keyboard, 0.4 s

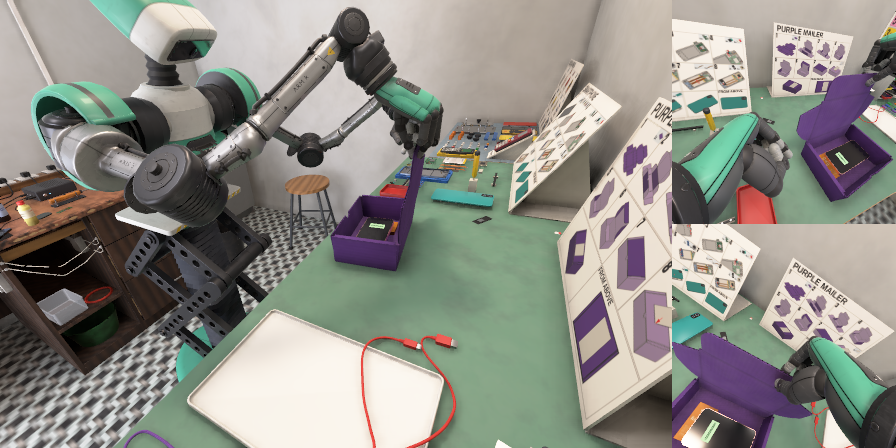R 135 164 539, 7 98 16, 93 -1 -36, 0, tips 15 40 124, 17 52 125, 7 44 70, -10 40 62, -21 40 56. L 167 238 810, -36 71 -61, -86 0 51, 0, tips 21 -44 81, 17 -48 124, 6 -43 75, -10 -40 67, -22 -38 60. Base. Camera 395, -4 49 87, 100 8 0

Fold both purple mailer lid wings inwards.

R> a4 f1 w1 k4 l9 thumb 0 -1 1 index 0 -1 -1 middle 0 0 -3 ring 0 0 -3 little 1 1 -2
